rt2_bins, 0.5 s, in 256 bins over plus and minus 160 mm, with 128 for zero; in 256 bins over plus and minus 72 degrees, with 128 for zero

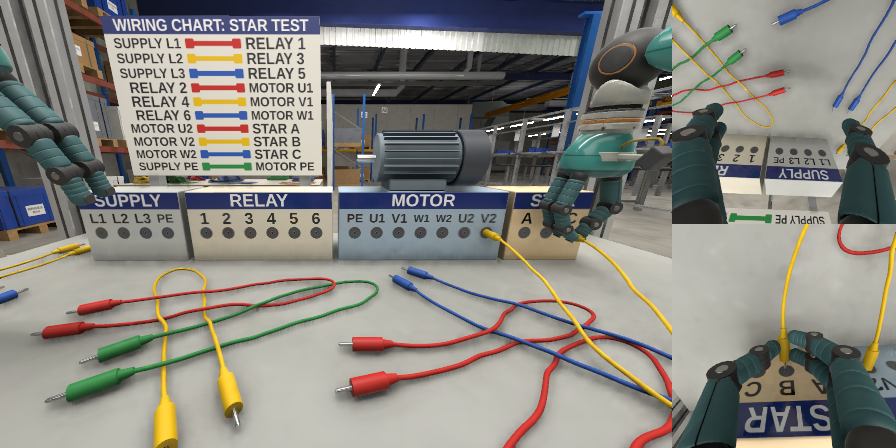R 573 -385 73, 6 0 -100, 0 100 0, 7, tips 0 -12 145, 12 12 146, -12 12 146. L 429 309 159, 20 0 -98, -1 100 -1, 126, tips 0 75 145, 12 -74 147, -12 -74 147. Base. Head 0 15. Camera 200 0 183, 97 0 -26, 0 -100 0

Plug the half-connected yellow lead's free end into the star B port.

0 131 128 121 128 128 128 255 128 130 128 128 127 127 128 126 127 128 128 128 128 128 128 0 128 128 128 128 128 128 128 128 128 128 128 128 128 128
